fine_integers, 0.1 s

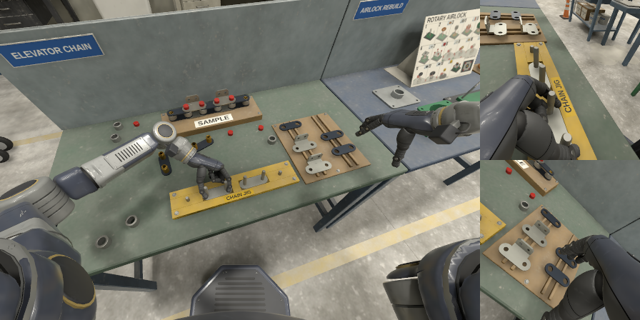R 431 -369 1042, 0 0 -100, 90 43 0, 96, tips 15 -12 123, 21 106 124, 4 106 125, -13 107 122, -28 104 102. L 376 71 884, -65 -21 -73, -30 95 0, 40, tips 16 -8 124, 15 -82 125, 6 -45 63, -10 -43 56, -22 -42 51. Base. Head 0 54. Camera 106 -1 1436, 58 0 -81, 0 -100 0
43144,-36877,104221,16753,26558,20,9600,1496,-1204,12306,2109,10565,12424,397,10633,12532,-1252,10668,12163,-2813,10436,10223,37644,7110,88421,3574,-23674,1474,4044,1566,-778,12431,1509,-8176,12473,642,-4469,6298,-1036,-4312,5580,-2183,-4186,5102,0,0,0,-3,9484

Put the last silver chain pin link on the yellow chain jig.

43153,-36879,104216,16752,26555,13,9600,1492,-1200,12307,2112,10562,12425,393,10631,12533,-1256,10666,12164,-2815,10434,10224,37653,7152,88369,3588,-23691,1472,4158,1580,-566,12432,1497,-8325,12478,643,-4471,6289,-1012,-4261,5589,-2112,-4096,5178,-8,-3,-1,4,9480
